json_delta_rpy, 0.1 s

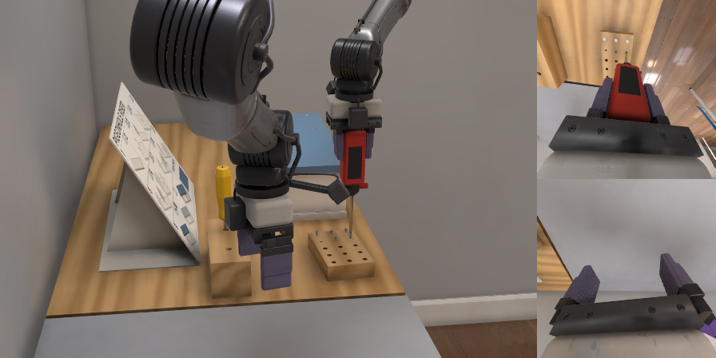R -20 -290 997, 0 0 -100, 72 -69 0, 94. L -94 196 995, -1 1 -100, 83 56 0, 42. Base. Camera 439 -1121 1477, -45 82 -36, 88 47 -1

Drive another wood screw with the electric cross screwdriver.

{"left": {"position": {"x": 0.3, "y": 0.5, "z": -0.9}, "grip": 0.34}}
